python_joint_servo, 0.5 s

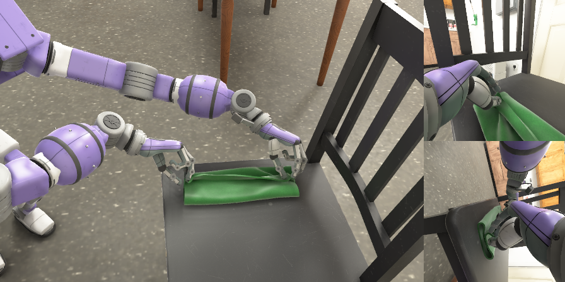R joints 123 -20 -103 75 -164 63 -138, 576 308 495, 64 -10 -76, 36 91 19, 10, tips 15 35 124, 23 59 125, 7 59 125, -10 40 66. L joints 94 44 -19 36 104 -36 -28, 787 488 496, 52 -46 -72, -84 -41 -35, 11, tips 15 -34 124, 24 -60 126, 6 -60 125, -10 -40 66. Torso joints 6. Camera 980 -135 1221, -41 58 -70, 80 60 2
right.servo_j([2.140, -0.357, -1.806, 1.301, -2.862, 1.096, -2.403])
right.gripper.move(0.010)
right.move_thumb(0.015, 0.035, 0.124)
right.move_index(0.023, 0.059, 0.125)
right.move_middle(0.007, 0.059, 0.125)
right.move_ring(-0.010, 0.040, 0.066)
left.servo_j([1.646, 0.777, -0.335, 0.620, 1.819, -0.630, -0.483])
left.gripper.move(0.011)
left.move_thumb(0.015, -0.034, 0.124)
left.move_index(0.024, -0.060, 0.126)
left.move_middle(0.006, -0.060, 0.125)
left.move_ring(-0.010, -0.040, 0.066)
torso.move(0.006)

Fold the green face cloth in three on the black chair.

right.servo_j([2.093, -0.369, -1.637, 1.323, -2.794, 1.207, -2.461])
right.gripper.move(0.028)
right.move_thumb(0.015, 0.024, 0.124)
right.move_index(0.023, 0.070, 0.125)
right.move_middle(0.007, 0.070, 0.125)
left.servo_j([1.726, 0.886, -0.557, 0.744, 1.564, -0.611, -0.070])
left.gripper.move(0.029)
left.move_thumb(0.015, -0.023, 0.124)
left.move_index(0.024, -0.071, 0.125)
left.move_middle(0.006, -0.071, 0.125)
